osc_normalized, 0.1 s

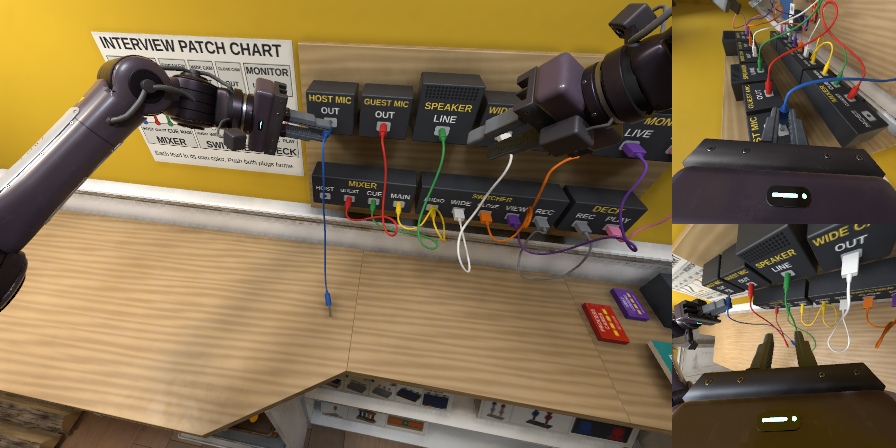R 488 -225 463, 57 42 -71, -2 -86 -52, 30. L 627 2 418, 16 -94 -32, 8 33 -94, 12. Base. Head -2 44. Camera 137 -4 660, 72 -3 -70, -4 -100 0

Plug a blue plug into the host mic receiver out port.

[0.000, 0.000, 0.000, 0.000, 0.000, 0.000, 0.46, 0.007, -0.002, 0.000, 0.000, 0.000, 0.000, 1.00, 0.000, 0.000, 0.000, 0.000, 0.000]
